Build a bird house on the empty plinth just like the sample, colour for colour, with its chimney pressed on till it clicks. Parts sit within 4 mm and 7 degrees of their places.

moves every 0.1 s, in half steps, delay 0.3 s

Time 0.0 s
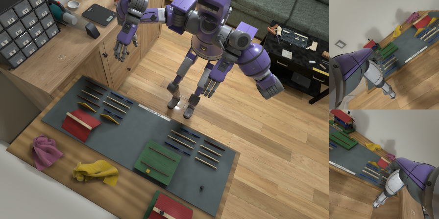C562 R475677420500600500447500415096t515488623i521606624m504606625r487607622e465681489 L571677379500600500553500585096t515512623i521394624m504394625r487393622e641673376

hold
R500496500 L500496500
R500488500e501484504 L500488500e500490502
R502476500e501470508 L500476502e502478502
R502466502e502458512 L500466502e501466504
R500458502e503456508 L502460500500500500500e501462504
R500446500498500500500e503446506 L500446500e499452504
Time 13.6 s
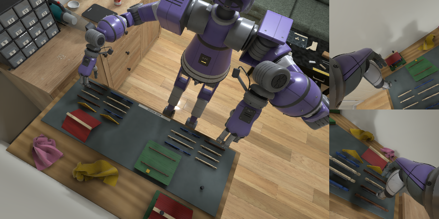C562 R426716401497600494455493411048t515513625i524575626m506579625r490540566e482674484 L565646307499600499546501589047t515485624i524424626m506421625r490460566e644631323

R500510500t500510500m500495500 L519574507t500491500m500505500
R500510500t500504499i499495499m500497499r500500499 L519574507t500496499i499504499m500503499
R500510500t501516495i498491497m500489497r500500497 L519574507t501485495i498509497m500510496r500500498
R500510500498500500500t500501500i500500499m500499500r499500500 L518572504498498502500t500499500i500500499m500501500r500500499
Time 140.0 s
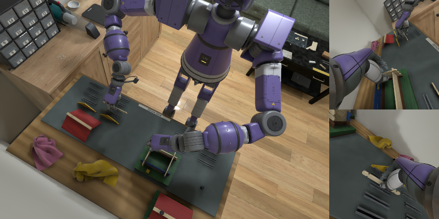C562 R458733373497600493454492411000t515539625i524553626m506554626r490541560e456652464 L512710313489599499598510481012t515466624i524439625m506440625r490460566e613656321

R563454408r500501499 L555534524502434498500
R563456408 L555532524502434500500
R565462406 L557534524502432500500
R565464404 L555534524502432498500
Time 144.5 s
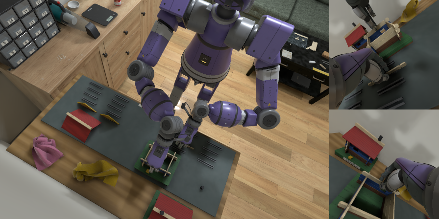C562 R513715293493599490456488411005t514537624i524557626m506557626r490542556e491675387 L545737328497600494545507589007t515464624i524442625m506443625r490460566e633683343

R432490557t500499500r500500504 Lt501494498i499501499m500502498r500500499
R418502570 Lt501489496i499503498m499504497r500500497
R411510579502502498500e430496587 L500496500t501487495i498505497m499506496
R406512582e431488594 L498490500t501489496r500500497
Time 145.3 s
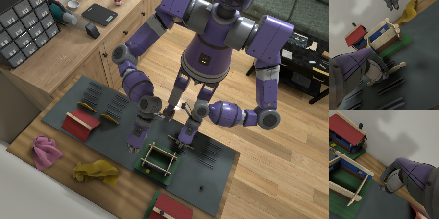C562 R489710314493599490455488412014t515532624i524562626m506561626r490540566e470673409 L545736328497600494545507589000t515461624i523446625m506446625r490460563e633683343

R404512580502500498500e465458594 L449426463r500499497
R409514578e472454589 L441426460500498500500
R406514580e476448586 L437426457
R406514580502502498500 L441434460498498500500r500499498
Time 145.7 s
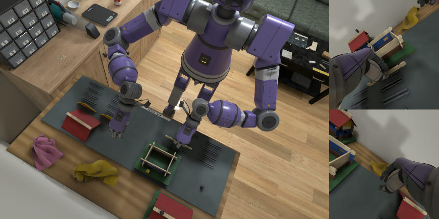C562 R472713329494599491455490411014t515532624i524562626m506561626r490540566e460668430 L541728325497600494545507589000t515461624i524447625m506447625r490460560e628681338

R404512582 L450452465
R406514582500500498500 L461476473
R408514580500500498500 L476500483
R413516577 L487516492
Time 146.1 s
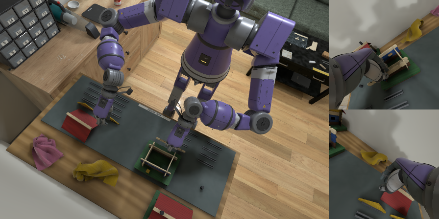C562 R450716348495600492455491411014t515532624i524562626m506561626r490540566e455657447 L527711316497600494544507589000t515461624i524447625m506447625r490458557e615676333

R422524568502500498500 L495520495
R436532554 L498516498
R457536537
R475538523
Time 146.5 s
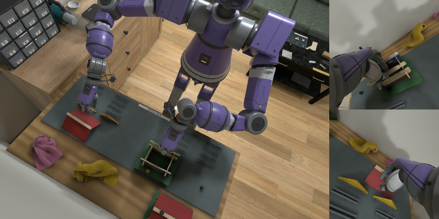C562 R431719365496600493455492411014t515532624i524562626m506561626r490540566e454646459 L521709312497600494544507589000t515461624i524447625m506447625r490458556e609674332

R488530511
R496522503
hold
hold
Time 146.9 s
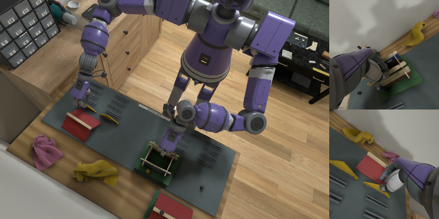C562 R421726373497600493455493411014t515532624i524562626m506561626r490540566e454646461 L521711312497600493544507589000t515461624i524447625m506447625r490458556e609675332

R500500498
hold
R500500500
hold
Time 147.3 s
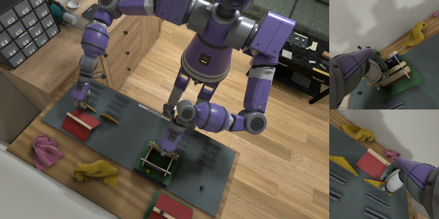C562 R420729374497600493455493411014t515532624i524562626m506561626r490540566e454647460 L521711312497600493544508589000t515461624i524447625m506447625r490458556e609675332

L500502500
L498504500498500502500
L498506500496500503500
L498506500
L498508500496500501500
L500510500
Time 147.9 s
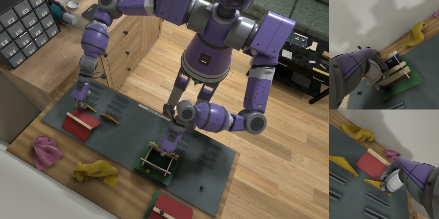C562 R420729374497600493455493411014t515532624i524562626m506561626r490540566e454647460 L521712311496600492544509589000t515461624i524447625m506447625r490458556e609675333

L500512500
L500510500
L500510502
L500508500
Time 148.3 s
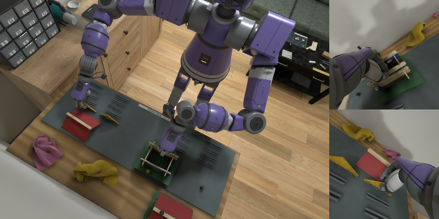C562 R420729374497600493455493411014t515532624i524562626m506561626r490540566e454647460 L520713311495599490544511589000t515461624i524447625m506447625r490458556e609676333

L500508500
hold
hold
hold
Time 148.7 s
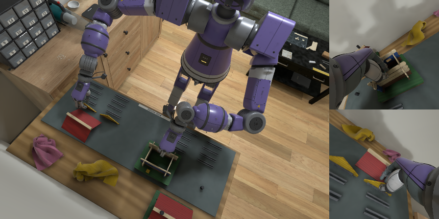C562 R420729374497600493455493411014t515532624i524562626m506561626r490540566e454647460 L520715311495599490544511589000t515461624i524447625m506447625r490458556e610677334

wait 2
R500504500 Lt501494498i499503499m500503498e499494494
R502508500 L500500500t500501500i500501500m500501500
R502512498 L500498500i500499500m500499500
R500512498t500503500i500495500m500497500
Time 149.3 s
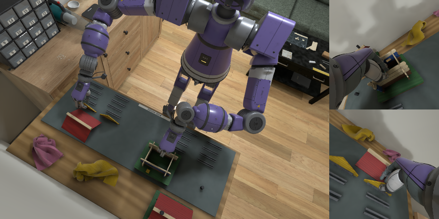C562 R420729374497600493455493411014t515532624i524562626m506561626r490540566e454647460 L520716311495599490544511589000t515461624i524447625m506447625r490458556e610677334

R500512500t500505500i500493500m500494500 L500494500t500500499i500499500m500499500
R500510500t500505500i500493499 L500488498t500501500i500498500m500498500
R500506500t500505500i500493499m500494500 L503478496t500508500i500492500m500491500r500501503
Rt500505500m500494500 L509472493t500512501i500488500m500487500r500501505
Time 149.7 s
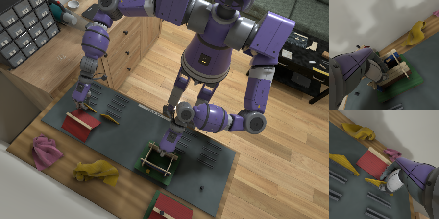C562 R420732374497600493455493411010t515534624i524559626m506559626r490540566e454649460 L520715311495599490544511589003t515463624i524445625m507445625r490458556e610677333

Rt500503499i499498499m500499499 L525468481502504500500t500509500r500501506
Rt501508497i498497499m500498498r500500499 L540470469502506500500r500501506
Rt501513495i498495498m500496497r500500497 L559482453500510498500t500501500i500498500r500501505
Ri498494497m499495497 L576496442500512498500
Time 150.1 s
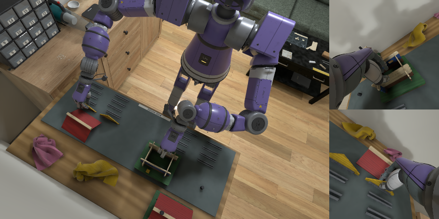C562 R420733373497600493455493411001t515537625i525553626m506553626r490540566e454649459 L522711310495599490544511589022t515472624i524436625m507435625r490459560e610675332

R500494500t501513496i498492497m499493497r500500497 L585510435502514500500r500500502e595466497
R502486498r500500497 L585522435502514500500e591466502
R507474495500498500500 L586530433502514500500e582468507
R513464490500494500500r500500497 L583540435502514498500
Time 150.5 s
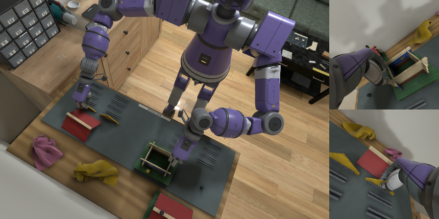C562 R420733374497600493455493411000t515539624i523553625m506554625r490540563e454649459 L535708300495599491551510586027t515474624i524433625m507432626r490460565e623671330

R529452478500488500500 L582548434502514500500
R549450466500480500500i499493497r500501497 L576554442502512500500
R569454453500472500500 L570558447500510500500
R580456442500466500500 L559558453500508500500
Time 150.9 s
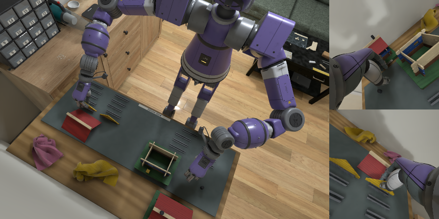C562 R422728373497600493456493410000t515539624i523553626m506553625r490540560e454647460 L551714288495600493559509581027t515474624i524432625m507432626r490460566e641664331

R589460435500462500500r500501499 L545556466500506498500
R591464436500462498500e495514463 L527544477500504500500
R596466434500460498500 L513532490
R594468434500460500500 L504518497500502500500
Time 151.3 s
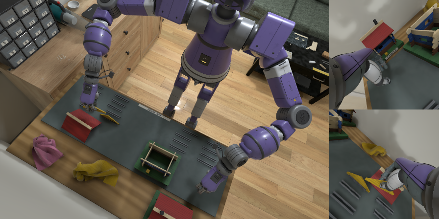C562 R437717362498600493477493403000t515539625i524553625m506553625r490541557e453645459 L566727276494600494565508575027t515474624i524432625m507432626r490460566e648662334

R593472436500460500500 L500508500
R594474434500462498500
R594476434500462498500
R594478432500460500500
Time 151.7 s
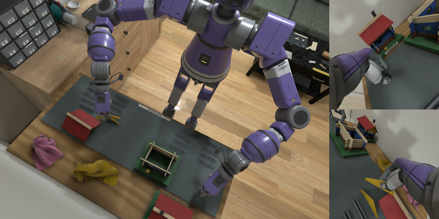C562 R457710348500600493506493400000t515539625i524553625m506553625r490542556e452650450 L569733274495600495567508574027t515474624i524432625m507432626r490460566e647663334

R594480434500460500500
R596482434500460500500e519514408
R596484432500460500500
R596486432500460500500
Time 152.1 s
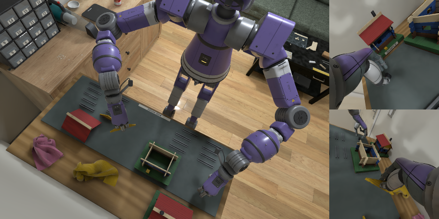C562 R475705335502600493531493405000t515539625i524553625m506553625r490542556e454656434 L569733274495600495567508574027t515474624i524432625m507432626r490460566e647663334

R596490432498460500500
R598490431498460500500
R596494430500460500500
R594498432500462500500
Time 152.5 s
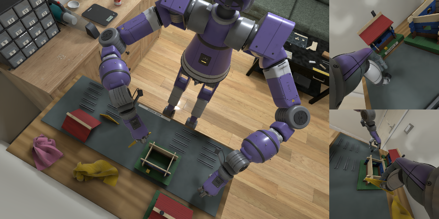C562 R498702320504600495560493421000t515539625i524553625m506553625r490542556e459659414 L569733274495600495567508574027t515474624i524432625m507432626r490460566e647663334

R587504439500464500500
R580508446498468500500
R560514460498476500500
R540518471500484500500
